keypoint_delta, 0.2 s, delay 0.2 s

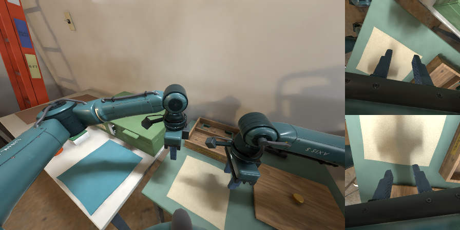R 187 380 195, 0 100 0, 14 0 99, 40. L 7 342 271, 0 100 0, 14 0 99, 41. Base. Camera 482, 0 56 83, 100 0 0

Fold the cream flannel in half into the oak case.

R495542489481501507520501494 L532566489520499494481499507 B500500500
